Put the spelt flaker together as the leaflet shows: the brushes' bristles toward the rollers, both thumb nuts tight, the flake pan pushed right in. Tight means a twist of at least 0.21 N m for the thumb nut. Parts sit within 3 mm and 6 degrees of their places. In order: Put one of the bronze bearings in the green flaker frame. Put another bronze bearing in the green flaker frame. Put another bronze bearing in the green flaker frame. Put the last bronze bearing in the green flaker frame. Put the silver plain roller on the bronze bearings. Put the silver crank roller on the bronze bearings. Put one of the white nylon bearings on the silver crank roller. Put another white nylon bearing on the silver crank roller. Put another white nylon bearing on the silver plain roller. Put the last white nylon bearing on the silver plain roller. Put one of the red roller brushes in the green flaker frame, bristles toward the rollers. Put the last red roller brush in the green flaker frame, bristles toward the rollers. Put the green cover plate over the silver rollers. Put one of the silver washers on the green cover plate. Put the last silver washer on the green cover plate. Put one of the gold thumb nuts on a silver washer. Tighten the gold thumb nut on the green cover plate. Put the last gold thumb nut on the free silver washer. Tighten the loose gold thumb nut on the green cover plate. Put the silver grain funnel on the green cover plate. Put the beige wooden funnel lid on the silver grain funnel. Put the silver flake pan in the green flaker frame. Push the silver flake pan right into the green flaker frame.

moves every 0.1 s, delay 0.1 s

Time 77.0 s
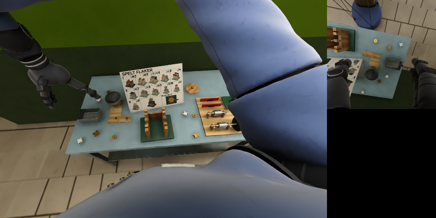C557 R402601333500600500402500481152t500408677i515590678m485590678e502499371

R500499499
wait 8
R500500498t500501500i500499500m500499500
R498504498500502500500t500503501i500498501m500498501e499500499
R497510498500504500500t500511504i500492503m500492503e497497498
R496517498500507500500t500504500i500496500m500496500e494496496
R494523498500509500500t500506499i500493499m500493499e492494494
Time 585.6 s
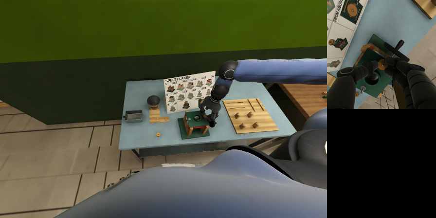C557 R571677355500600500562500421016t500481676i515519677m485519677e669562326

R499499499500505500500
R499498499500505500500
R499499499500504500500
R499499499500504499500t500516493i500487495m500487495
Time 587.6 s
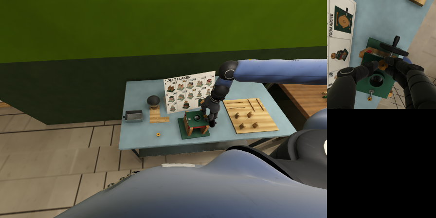C557 R571677355500600501539501408014t500482675i515517677m485520678e669562326

hold
R497499498500502500500
R497499498500502500500
R497499498500503500500
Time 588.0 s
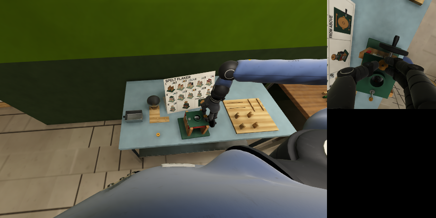C557 R572677355501600501536501407014t500482675i515517677m485520678e669562326

R497499498499504500500
R497499498499504500500
R497499498500505500500
R497499498500506500500
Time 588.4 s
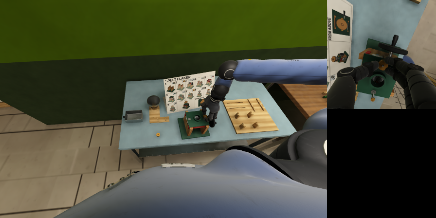C557 R571677355501600500532500405014t500482675i515517677m485520678e669562326

R497499498500505500500
R497499499500505500500
R497499499500506501500
R497499498500505501500
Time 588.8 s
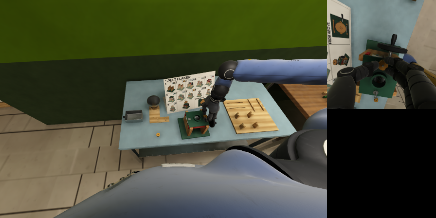C557 R572677355501600501525500403014t500482675i515517677m485521678e669562326

R497499498500504500500t500518492i500486495m500480492
R497499498500503500500
R497499499500503500500
hold
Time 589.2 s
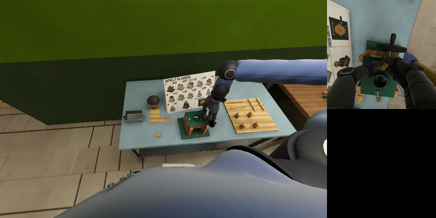C557 R572677355501600501521501402014t500482675i515516677m485521678e669562326

R499498499500499500500
hold
hold
hold
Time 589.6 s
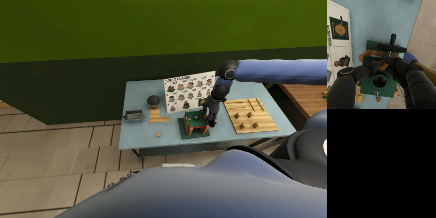C557 R572677356501600501522501402013t500482675i515516677m485521678e669562326

hold
R498499499500503500500
R498499499500505500500
R498499499500505500500
R499499499500505500500
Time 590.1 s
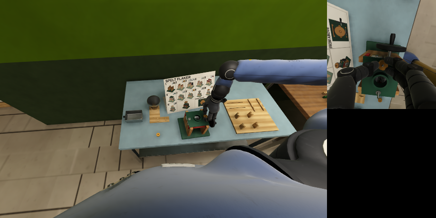C557 R572677356501600501518501402013t500483675i515515677m485521678e669562326

R498500499500505500500
R498500499500505500500
R498500499499505500500
R499500499499506501500t500517493i500489495m500479491
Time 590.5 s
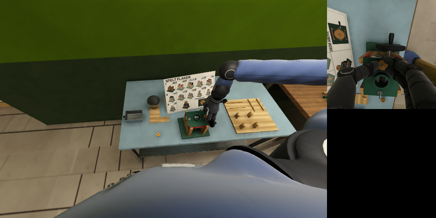C557 R572677356501600502512501401012t500483675i515514677m485521678e669562326

R498500499500505501500t500515494i500491496
R498501499500503500500t500511496i500494498m500482493
R498501499500502500500t500507498i500498499m500485494
R498501499500502500500t500503499i500501500m500487495
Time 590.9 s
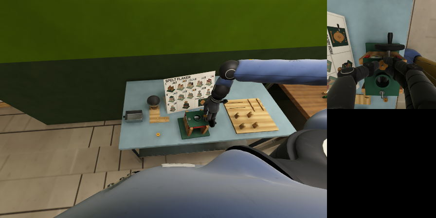C557 R572677356501600501507501400011t500484674i515514676m485521678e670562326

R498501499500502500500t500499500i500504501m500491496
R498501499500503500500t500499501i500504502m500492497
hold
R498500499500502501500m500491497
